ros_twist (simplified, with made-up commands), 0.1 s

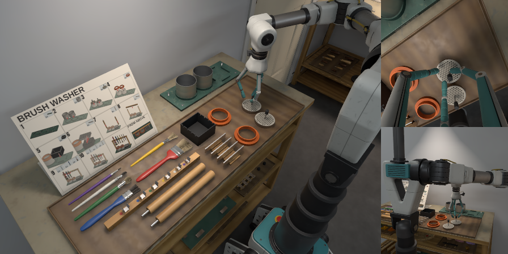R 450 -160 66, 0 0 -100, -88 -47 0, 34, tips 0 -24 200, 20 12 200, -20 12 200. Base. Camera -28 704 851, 48 -50 -72, -71 -71 2

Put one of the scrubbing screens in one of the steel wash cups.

twist: {linear: {x: -0.028, y: -0.028, z: -0.010}, angular: {x: 0.00, y: 0.00, z: 0.00}}
gripper: {position: 0.034}
thumb: {thumb_x: 0.000, thumb_y: 0.000, thumb_z: 0.000}
index: {index_x: 0.000, index_y: 0.000, index_z: 0.000}
middle: {middle_x: 0.000, middle_y: 0.000, middle_z: 0.000}
cmd_vel: {linear: {x: 0.000, y: 0.000}, angular: {z: 0.00}}
